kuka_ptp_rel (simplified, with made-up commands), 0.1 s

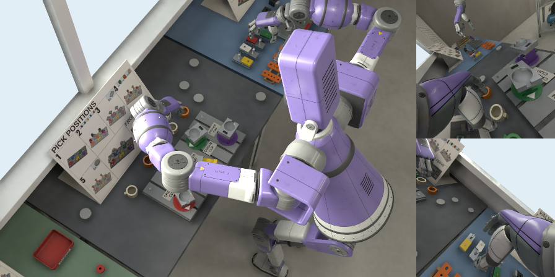R joints 108 98 -78 119 83 -54 15, 439 -391 183, 0 0 -100, 98 18 0, 63, tips 15 8 125, 23 86 125, 6 86 126, -10 40 66. L joints 118 26 -106 66 133 -59 -73, 569 46 82, -1 0 -100, 13 99 0, 63, tips 15 -7 125, 23 -86 125, 6 -85 125, -10 -41 65. Torso joints 395. Base. Camera 32 742 1623, 22 -40 -89, -85 -52 2

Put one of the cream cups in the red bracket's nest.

R: PTP_REL {A1 0.00, A2 0.00, A3 -0.01, A4 -0.05, A5 0.04, A6 0.02, A7 -0.05}
R: GRIP(62.9)
L: PTP_REL {A1 -0.51, A2 -0.16, A3 0.08, A4 -0.24, A5 -0.21, A6 0.24, A7 -0.19}
L: GRIP(63.4)
